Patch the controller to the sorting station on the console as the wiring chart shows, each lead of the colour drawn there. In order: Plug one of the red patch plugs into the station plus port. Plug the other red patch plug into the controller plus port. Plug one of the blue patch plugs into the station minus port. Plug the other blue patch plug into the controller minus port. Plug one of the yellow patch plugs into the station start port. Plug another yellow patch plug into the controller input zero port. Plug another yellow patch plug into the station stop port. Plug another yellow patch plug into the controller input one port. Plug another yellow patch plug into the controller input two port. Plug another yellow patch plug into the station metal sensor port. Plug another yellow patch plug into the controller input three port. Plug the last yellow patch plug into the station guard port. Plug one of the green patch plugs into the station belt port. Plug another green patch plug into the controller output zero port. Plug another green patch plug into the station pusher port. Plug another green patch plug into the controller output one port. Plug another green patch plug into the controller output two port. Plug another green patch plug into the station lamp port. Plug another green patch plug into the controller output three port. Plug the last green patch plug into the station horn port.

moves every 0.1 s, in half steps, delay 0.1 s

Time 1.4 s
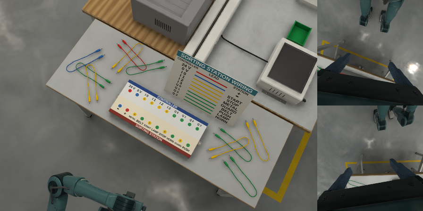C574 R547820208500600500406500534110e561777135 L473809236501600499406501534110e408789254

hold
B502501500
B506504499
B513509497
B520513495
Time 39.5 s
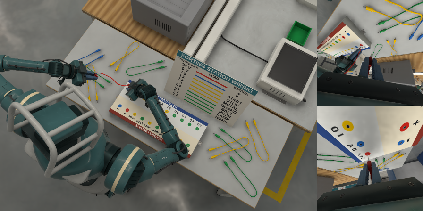C574 R463854378451578539436499423010e522822290 L425829382562577514477501597010e318769373

R500504500 L498542493502498501500
R498504499 L498532493500498500500
L499522497
L501514498500498500500
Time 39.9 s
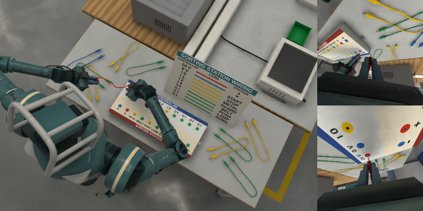C574 R463855378451578539436499423010e522822289 L425838380562577516475500597010e320772375

hold
hold
hold
R501502503
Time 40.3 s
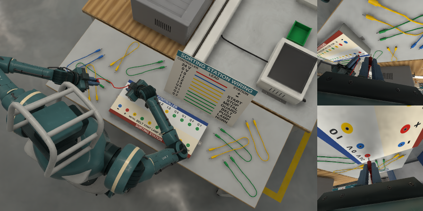C574 R463856378451578539436499423010e522822289 L425840380562577516474500597010e321772376

R503506503
R501508503502500501500
R499506502
R502504501502500501500
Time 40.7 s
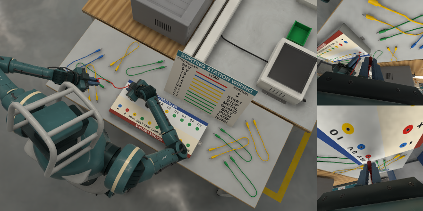C574 R463857378451578540436499423010e521822289 L425840380562577516474500597010e321772376

hold
hold
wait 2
R501504498502500501500
R501506498
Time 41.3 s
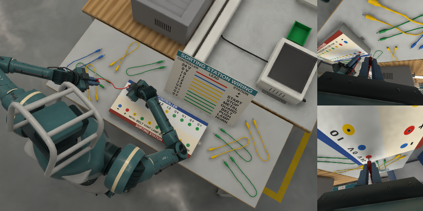C574 R463857379451577540436499423010e521822288 L425840380562577516474500597010e321772376

R498506499
R497506501
R500508500
R500508500
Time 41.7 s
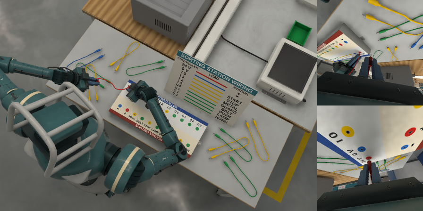C574 R463858378451577541436500423010e521823288 L425840380562577516474500597010e321772376

hold
R500506500
hold
hold
R500508500
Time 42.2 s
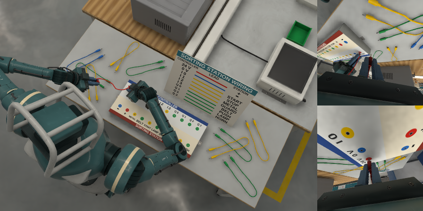C574 R463859378451577541436500423010e521823288 L425840380562577516474500597010e321772376

R500508500
R500510500
R500512500
R500514500
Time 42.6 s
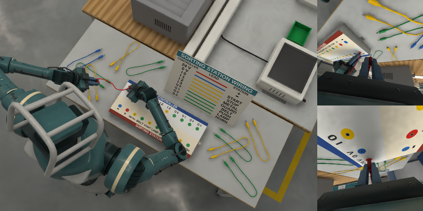C574 R463860378451577541436500423010e521823288 L425840380562577516474500597010e321772376

R500516500
R500518500
R500518500
hold
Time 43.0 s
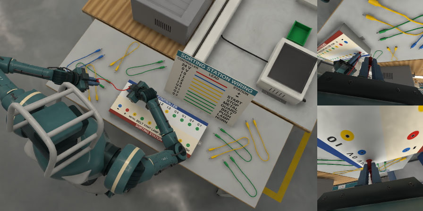C574 R463861378450576541436500423010e521823287 L425840380562577516474500597010e321772376

R500512500
hold
hold
R502514501
R502518501
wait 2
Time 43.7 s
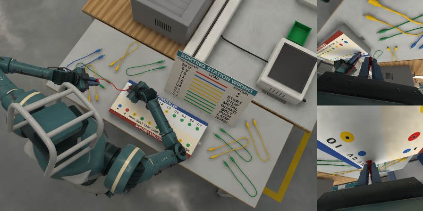C574 R463861378450576541436500423010e520823287 L425840380562577516474500597010e321772376

R502514501
R502508501
R501504503
R501498503
hold
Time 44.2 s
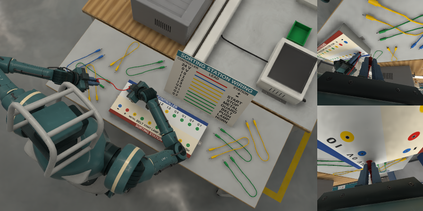C574 R463861378450577540436499423010e520823288 L425840380562577516474500597010e321772376

hold
R501496503
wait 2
R502498501502500501520
R502500501
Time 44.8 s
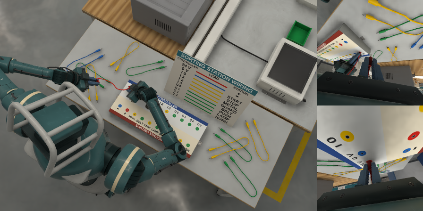C574 R463861378451577540436499423010e520823288 L425840380562577516474500597010e321772376

hold
hold
hold
hold
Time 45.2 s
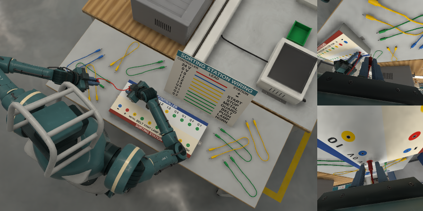C574 R463861379450577541436500423030e521823288 L425840380562577516474500597010e321772376

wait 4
R501498498 L504502495500502500500
R501496496 L509504486
R505492493 L519506477500506500500
R507488492 L530508471500508500500
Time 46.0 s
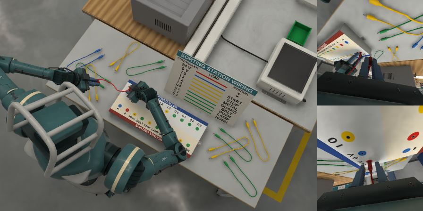C574 R464860378450577541436500423030e521823287 L427841378562577515476500597010e323774378

R512482490 L536510467500510500500
R515480489 L538510463500510500500e546518532
R517480483500502500500 L538512463500510500500
R519480479 L539512464500510500500
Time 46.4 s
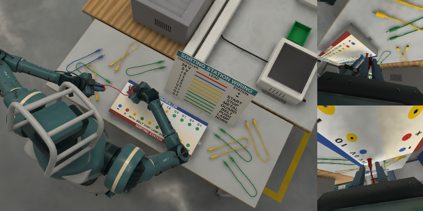C574 R466857376451577541436500423030e523822285 L434842372563577511482500598010e330777383

R522482476500504500500 L539512464500510500500
R524484471500506500500 L538514463500510500500
R530486466500506500500 L538512463500512500500
R532488465500506500500 L538512463499512502500
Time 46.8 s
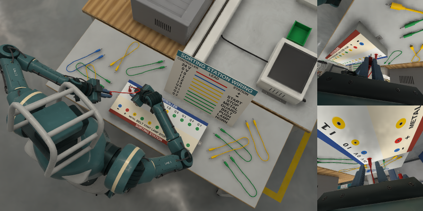C574 R471853371452577542434500425030e528820279 L442845364564577507490500599010e341783388

R533488463500506500500 L539512464499510502500
R531488463500506500500 L539512464500508500500
R531488463500506500500 L533512470500508500500e550520508
R534488461500506500500 L526514476500506500500e543516506
